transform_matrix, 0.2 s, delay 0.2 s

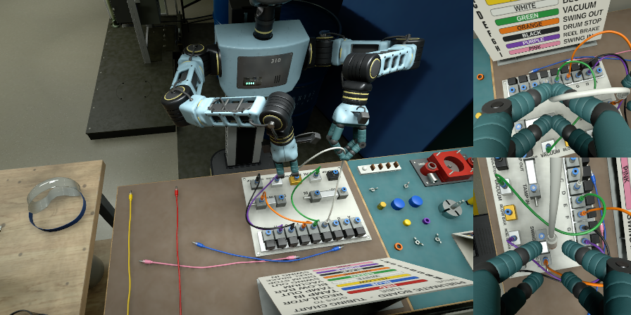R 535 -21 1128, 10 26 -96, 98 -16 6, 18, tips 19 -17 131, 19 17 131, -19 17 131, -19 -17 131. L 544 119 1187, 56 -14 -82, -25 -97 0, 0, tips 19 5 131, 19 -6 131, -19 -6 130, -19 6 130. Base. Camera 929 -250 1786, -56 11 -82, 16 99 3
right matrix: 0.143 0.985 0.099 0.535 0.953 -0.164 0.256 -0.021 0.268 0.058 -0.962 1.128; gripper: 0.018; thumb: 0.019 -0.017 0.131; index: 0.019 0.017 0.131; middle: -0.019 0.017 0.131; ring: -0.019 -0.017 0.131
left matrix: 0.792 -0.251 0.557 0.544 -0.205 -0.968 -0.144 0.119 0.575 0.000 -0.818 1.187; gripper: 0.000; thumb: 0.019 0.005 0.131; index: 0.019 -0.006 0.131; middle: -0.019 -0.006 0.130; ring: -0.019 0.006 0.130
base: 0.000 0.000 0.000

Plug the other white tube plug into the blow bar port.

right matrix: 0.142 0.985 0.100 0.536 0.952 -0.163 0.257 -0.017 0.270 0.059 -0.961 1.116; middle: -0.019 0.018 0.131
left matrix: 0.791 -0.251 0.558 0.543 -0.206 -0.968 -0.144 0.119 0.576 -0.001 -0.818 1.188; thumb: 0.018 -0.004 0.126; index: 0.019 0.008 0.124; middle: -0.019 0.005 0.124; ring: -0.019 -0.006 0.124
